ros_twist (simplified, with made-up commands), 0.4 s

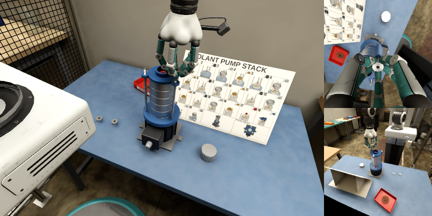R 437 -141 332, 0 0 -100, -85 53 0, 21, tips 0 -19 146, 17 -6 146, 11 15 145, -11 15 145, -18 -6 146. Base. Camera 34 -304 584, 66 33 -68, 48 -88 3

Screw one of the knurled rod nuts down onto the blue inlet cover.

twist: {linear: {x: 0.002, y: -0.002, z: -0.041}, angular: {x: 0.00, y: 0.00, z: 0.00}}
gripper: {position: 0.006}
thumb: {thumb_x: 0.000, thumb_y: 0.000, thumb_z: 0.000}
index: {index_x: 0.000, index_y: 0.000, index_z: 0.000}
middle: {middle_x: 0.000, middle_y: 0.000, middle_z: 0.000}
ring: {ring_x: 0.000, ring_y: 0.000, ring_z: 0.000}
little: {little_x: 0.000, little_y: 0.000, little_z: 0.000}
cmd_vel: {linear: {x: 0.000, y: 0.000}, angular: {z: 0.000}}
